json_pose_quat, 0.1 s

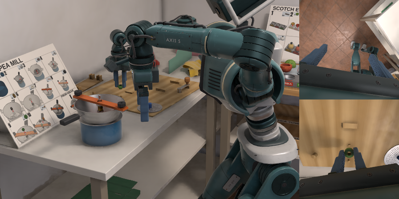R 421 -485 927, 0 0 -100, -91 42 0, 23. L 382 303 1136, 0 0 -100, 0 -100 0, 110. Base. Camera 469 1555 1658, -8 -93 -37, -100 9 -3
{"right": {"position": [0.421, -0.485, 0.927], "rotation": [0.002, -0.537, 0.844, -0.002], "gripper": 0.023}, "left": {"position": [0.382, 0.303, 1.136], "rotation": [0.000, -1.000, -0.001, 0.000], "gripper": 0.110}, "base": [0.000, 0.000, 0.000]}

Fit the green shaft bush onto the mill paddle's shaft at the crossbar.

{"right": {"position": [0.420, -0.485, 0.928], "rotation": [-0.001, -0.536, 0.844, 0.001], "gripper": 0.000}}
